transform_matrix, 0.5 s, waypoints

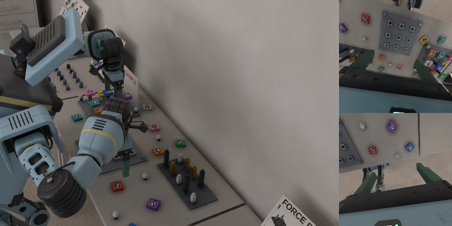R 311 -389 256, 0 0 -100, 0 -100 0, 110. L 429 -46 302, 0 0 -100, 0 100 0, 110. Base. Camera -59 -1319 1114, 43 72 -55, 88 -48 6
right matrix: 1.000 -0.001 0.001 0.311 -0.001 -1.000 -0.001 -0.389 0.001 0.001 -1.000 0.256; gripper: 0.110
left matrix: -1.000 -0.001 0.002 0.429 -0.001 1.000 0.000 -0.046 -0.002 0.000 -1.000 0.302; gripper: 0.110
base: 0.000 0.000 0.000

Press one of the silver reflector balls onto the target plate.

right matrix: 1.000 0.011 -0.003 0.296 0.011 -1.000 0.000 -0.389 -0.003 0.000 -1.000 0.122
left matrix: -1.000 -0.002 0.001 0.430 -0.002 1.000 0.000 -0.046 -0.001 0.000 -1.000 0.302
